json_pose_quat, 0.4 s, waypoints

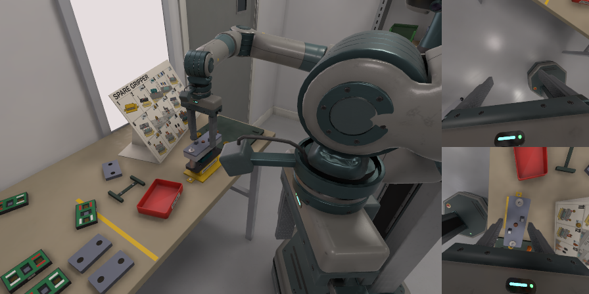R 609 -115 129, 0 0 -100, 81 -58 0, 70. L 462 429 276, 0 0 -100, 0 -100 0, 128. Base. Camera 563 588 604, -2 -81 -59, -100 3 -1
{"right": {"position": [0.609, -0.115, 0.129], "rotation": [0.000, 0.889, 0.458, 0.001], "gripper": 0.070}, "left": {"position": [0.462, 0.429, 0.276], "rotation": [0.001, 1.000, 0.001, -0.001], "gripper": 0.128}, "base": [0.000, 0.000, 0.000]}

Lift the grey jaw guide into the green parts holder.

{"right": {"position": [0.609, -0.115, 0.125], "rotation": [-0.002, 0.889, 0.459, -0.002]}, "left": {"rotation": [0.000, 1.000, 0.001, 0.000]}}
